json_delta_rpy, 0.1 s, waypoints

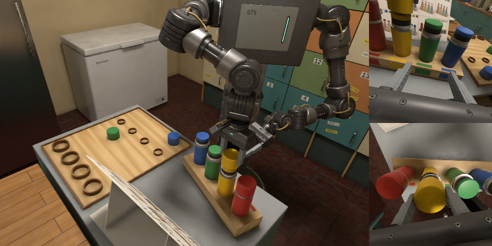R 551 -107 991, 0 0 -100, -66 -75 0, 59. L 389 -48 901, 51 -77 -37, -83 -56 0, 75. Base. Camera 1185 -211 1550, -82 -7 -57, -11 99 3

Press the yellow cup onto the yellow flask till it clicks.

{"right": {"position": {"x": 0.1, "y": 0.0, "z": -14.2}, "rotation": {"roll": 0.0, "pitch": -0.1, "yaw": 0.4}, "grip": 0.45}, "left": {"position": {"x": 0.4, "y": -0.5, "z": -0.1}, "rotation": {"roll": 0.2, "pitch": -0.2, "yaw": 0.0}}, "base": {"forward": -0.2, "left": -0.2, "turn_left": 0.0}}
